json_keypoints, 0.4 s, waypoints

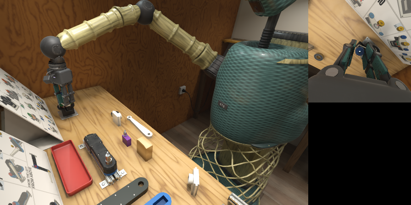R 910 -263 111, 1 -1 -100, 66 -75 1, 29. Base. Camera 814 501 485, -37 -79 -49, -92 40 4
{"arm": {"points": [909.0, -261.6, 231.4, 894.3, -244.5, 111.0, 926.3, -281.0, 111.7]}, "base": [0.0, 0.0, 0.000]}

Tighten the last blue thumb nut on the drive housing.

{"arm": {"points": [910.1, -263.1, 230.8, 894.3, -246.1, 110.6, 926.2, -282.8, 111.0]}}
